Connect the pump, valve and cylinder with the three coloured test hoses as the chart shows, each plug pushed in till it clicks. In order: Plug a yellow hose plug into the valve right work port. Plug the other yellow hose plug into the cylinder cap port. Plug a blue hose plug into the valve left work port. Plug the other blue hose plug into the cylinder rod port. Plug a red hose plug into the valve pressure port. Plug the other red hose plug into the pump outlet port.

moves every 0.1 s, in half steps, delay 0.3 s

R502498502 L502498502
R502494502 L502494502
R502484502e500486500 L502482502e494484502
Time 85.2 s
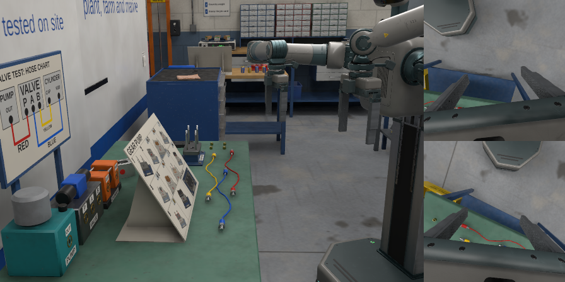C517 R559606682500600500527500404128e551548766 L599591555500600500528500404128e679495540

R502468502e500470500 L502466502e494468502
R502448502e500454500 L502446504e494452502
R502434504e500442500 L502432504e496442502
R502430504e500440500 L502428504e496438502
R502434502e500440500 L502432502e494438502
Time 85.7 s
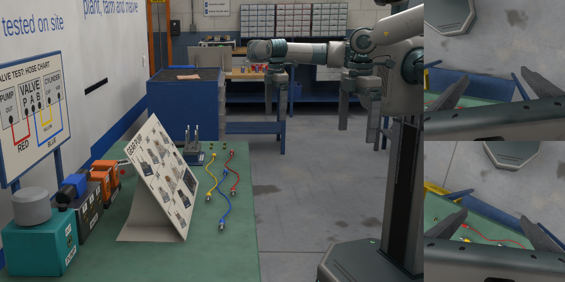C517 R559605682500600500527500404128e551546766 L599590555500600500528500404128e679494540

R502436502e500440498 L502436502e494440502
R500442502e500446498 L502442502e492442502
R500442502e500446500 L502442502e492444502
R502444502e500448500 L502444502e492444500
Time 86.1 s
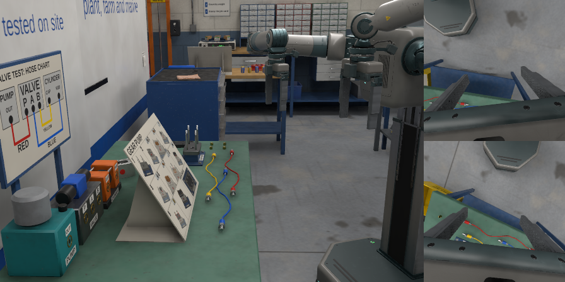C517 R559594682500600500527500404128e551537766 L599579555500600500528500404128e679485540

R502442502e500444500 L502440504e492442500
R502442502e500444500 L502440504e492440500
R502448502e500446500 L502446504e490442499
R502460504e500460500 L502460502e490454499
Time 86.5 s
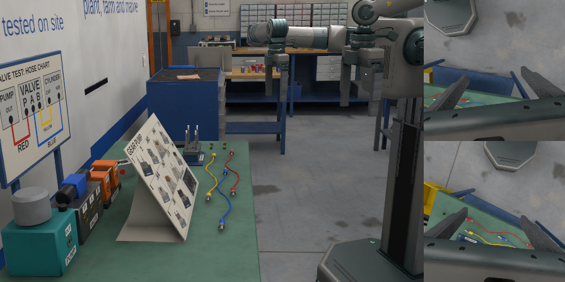C517 R559585682500600500527500404128e551528766 L599570555500600500528500404128e679476540

hold
hold
R502496502
hold
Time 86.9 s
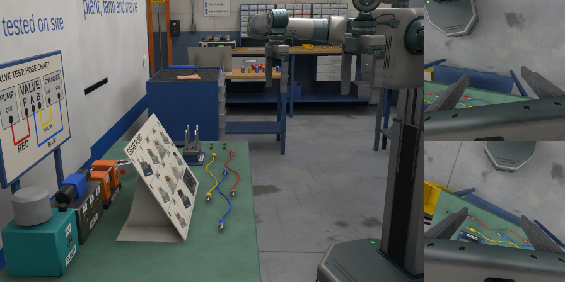C517 R559577682500600500527500404128e551519766 L599562555500600500528500404128e679467540

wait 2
R502498504500502500500
R500500506500504500500
R497500510500510500500
R497502514498514500500
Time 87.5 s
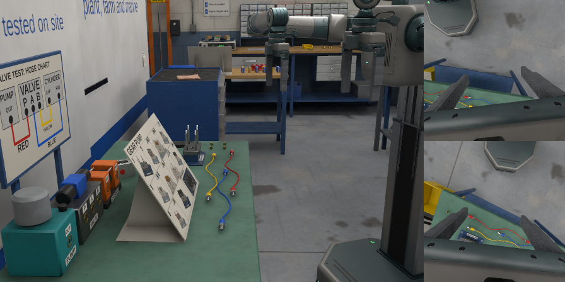C517 R559576682500600500527500404128e550518766 L599561555500600500528500404128e679465540

R495502516498520500500
R495504520498526500500
R493504524498532500500
R492506528500538500500
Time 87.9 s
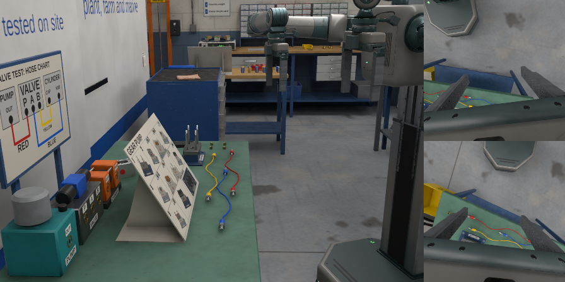C517 R559576683500600500524500403128e551518766 L599561555500600500528500404128e679465540

R490508532500544500500
R488510535500548498500
R488510537498552498500
R486512541498558498500
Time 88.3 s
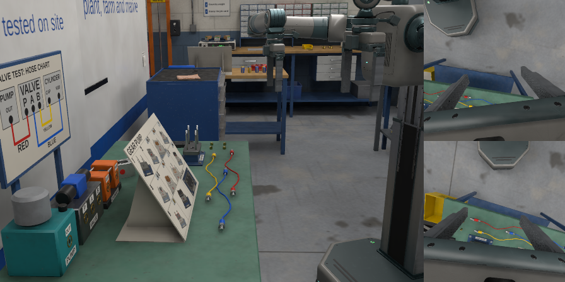C517 R557577686500600499508499400128e551519770 L599561555500600500528500404128e679465540

R487512545498562500500
R487514549498568498500
R487514553500572498500
R487516557500576498500
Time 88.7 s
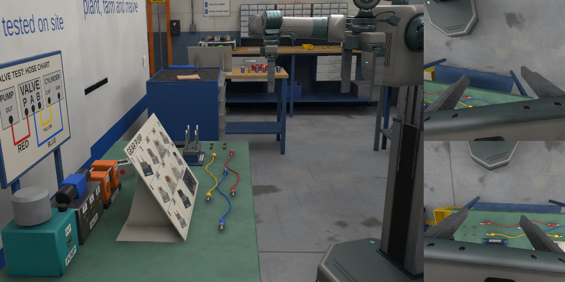C517 R555579691501600499481499402128e553521776 L599561555500600500528500404128e679465540

R487516559500578498500
R489516561500582498500
R489516563498586498500
R490518566500588498500
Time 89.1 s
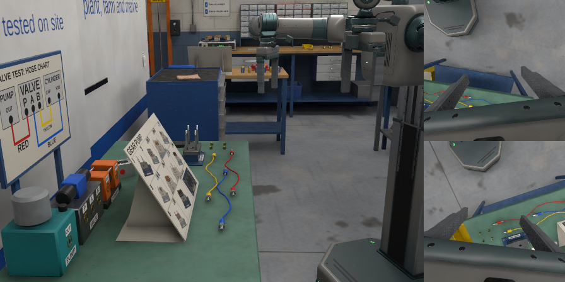C517 R553581698501600498446499416128e556522784 L599561555500600500528500404128e679465540

R492518568500592496500
R494520572500594496500
R496518574500596496500
R496520574500596496500e542506566
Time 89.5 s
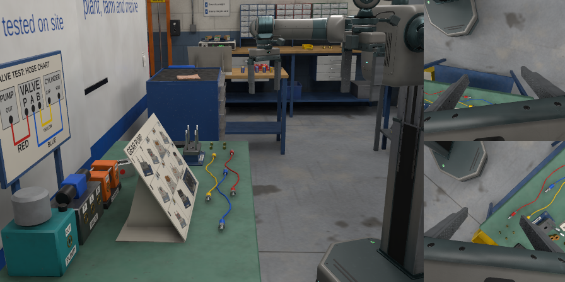C517 R551584708501600497414499448128e560524794 L599561555500600500528500404128e679465540

R498520574500598496500
R500520576502600496500
R502518576502600496500
R504518576502600498500
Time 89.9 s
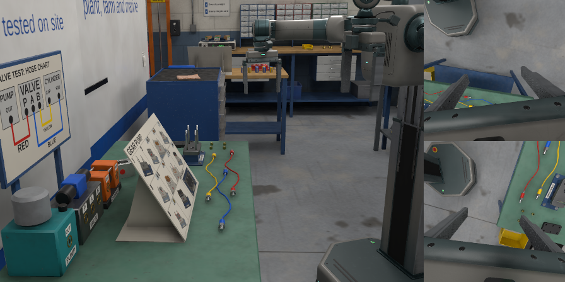C517 R549587718502600496400502497128e566526804 L599561555500600500528500404128e679465540

R508516577502600498500
R510518577502600496500
R512516577502600496500
R512516575502600496500
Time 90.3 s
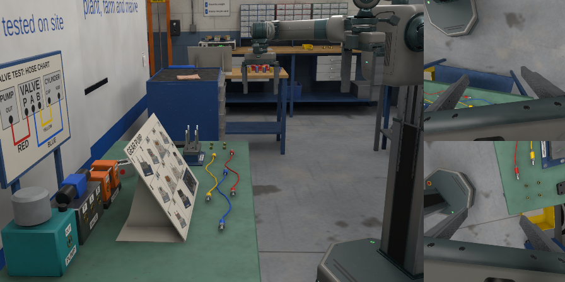C517 R549591730502600496413504549128e573527814 L599561555500600500528500404128e679465540

R514516575502598498500e555498549
R516514573502596498500
R518512571502592498500
R520512569502590498500
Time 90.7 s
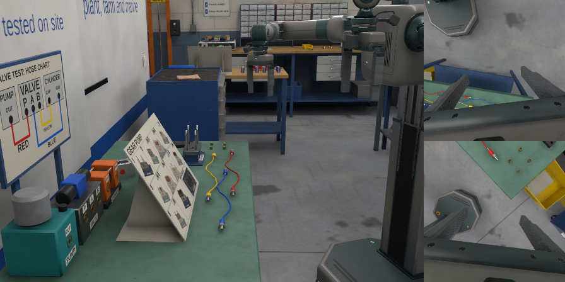C517 R550594742502600496450504587128e582528823 L599561556500600500528500404128e679465540

R520512567502588498500
R520510565504586498500
R521510561504582498500
R521508557502578498500
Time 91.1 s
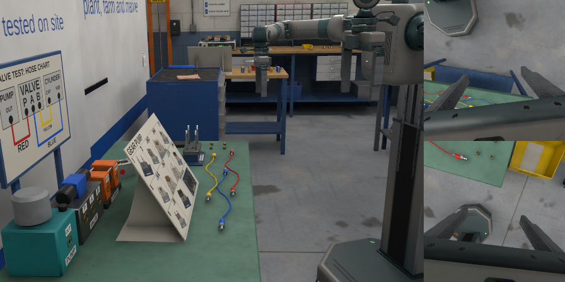C517 R552596753501600496499504600128e591528831 L599561556500600500528500404128e678465540

R521508555502576498500
R521506551502572498500
R521506549502566498500
R522504545502562500500
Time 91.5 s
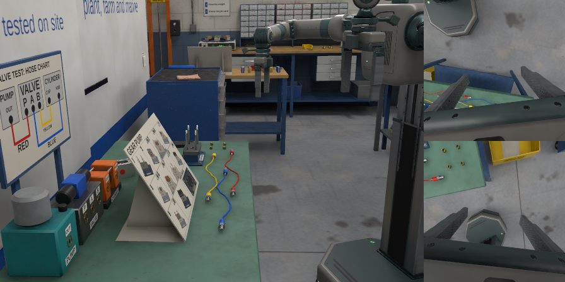C517 R555598762501600498538502592128e600527837 L599561556500600500528500404128e678465540

R520504541502558500500
R520504537502552500500
R518502535502548500500
R516502531502542500500
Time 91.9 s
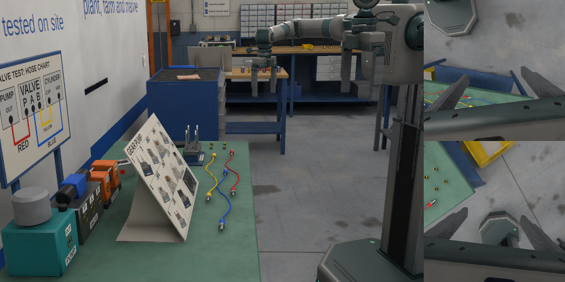C517 R558599771501600498573501568128e607526841 L599561556500600500528500404128e678465540

R515500527502536500500
R513502521502532500500
R511500519502526500500
R509500515500520500500
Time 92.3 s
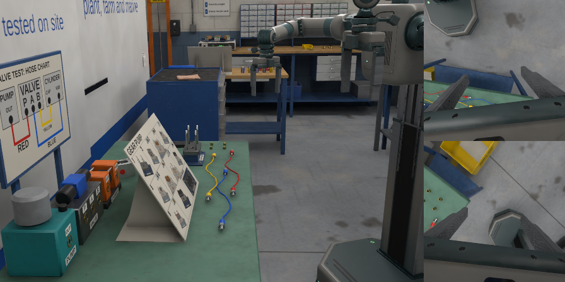C517 R560600776500600499588500548128e613525844 L599561556500600500528500404128e678465540

R507500510500514500500
hold
hold
R504498502500502500500
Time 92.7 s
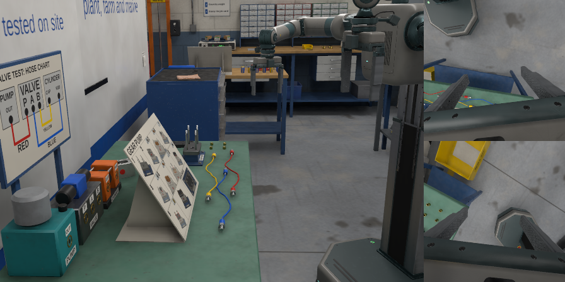C517 R562600779500600500595500531128e616524845 L599561556500600500528500404128e678465540

hold
hold
hold
hold
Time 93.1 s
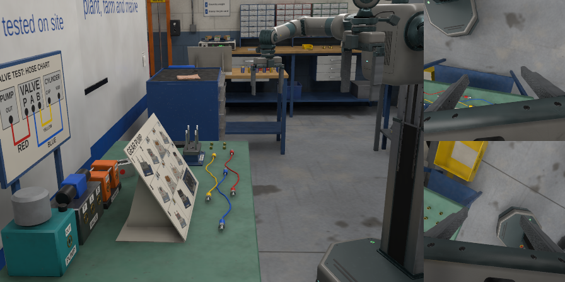C517 R562600780500600500596500528128e617524845 L599561556500600500528500404128e678465540

hold
R502496500
hold
hold
R504498500
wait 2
